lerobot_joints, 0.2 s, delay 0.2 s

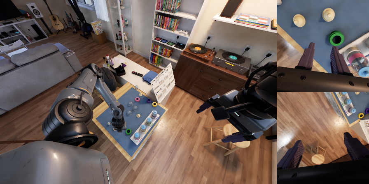R joints 150 -7 -130 86 -44 62 -172, 461 47 1424, 0 0 -100, 0 100 0, 94. L joints 39 73 -106 125 -34 -44 6, 149 315 897, 0 0 -100, 92 -40 0, 38. Torso joints 774. Base. Camera 191 66 1738, 25 53 -81, 91 -42 0
{"right_j1.pos": 150.0, "right_j2.pos": -6.7, "right_j3.pos": -129.6, "right_j4.pos": 85.7, "right_j5.pos": -43.8, "right_j6.pos": 62.5, "right_j7.pos": -172.4, "right_grip.pos": 100, "left_j1.pos": 38.9, "left_j2.pos": 73.3, "left_j3.pos": -106.3, "left_j4.pos": 125.2, "left_j5.pos": -33.6, "left_j6.pos": -44.3, "left_j7.pos": 6.2, "left_grip.pos": 41, "t1.pos": 774.1, "forward.pos": 0.0, "left.pos": 0.0, "turn_left.pos": 0.0}

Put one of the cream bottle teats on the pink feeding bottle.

{"right_j1.pos": 150.0, "right_j2.pos": -6.8, "right_j3.pos": -129.7, "right_j4.pos": 85.7, "right_j5.pos": -43.8, "right_j6.pos": 62.5, "right_j7.pos": -172.4, "right_grip.pos": 100, "left_j1.pos": 31.1, "left_j2.pos": 77.8, "left_j3.pos": -111.3, "left_j4.pos": 119.1, "left_j5.pos": -13.1, "left_j6.pos": -39.0, "left_j7.pos": -10.8, "left_grip.pos": 41, "t1.pos": 774.1, "forward.pos": 0.0, "left.pos": 0.1, "turn_left.pos": 0.0}
